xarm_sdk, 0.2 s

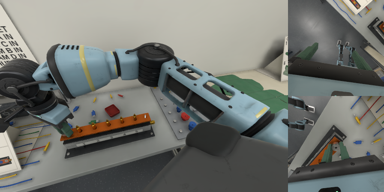R 527 15 103, 0 0 -100, 87 48 0, 23. L 400 290 291, 0 0 -100, 0 -100 0, 110. Base. Head -40 40. Camera 190 -54 441, 59 -49 -64, -64 -77 0
right.set_servo_cartesian([526.9, 14.7, 103.4, -180.0, 0.2, 119.0])
right.set_gripper_position(180)
left.set_servo_cartesian([399.6, 290.4, 291.3, 179.9, 0.0, 0.1])
left.set_gripper_position(850)
base.move(0.0, 0.0, 0.0)
head.move(-39.9, 40.0)

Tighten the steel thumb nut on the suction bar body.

right.set_servo_cartesian([526.9, 14.7, 104.4, -180.0, 0.2, 95.0])
right.set_gripper_position(288)
left.set_servo_cartesian([399.3, 290.1, 291.4, 180.0, 0.0, 0.1])
base.move(0.0, 0.1, 0.0)
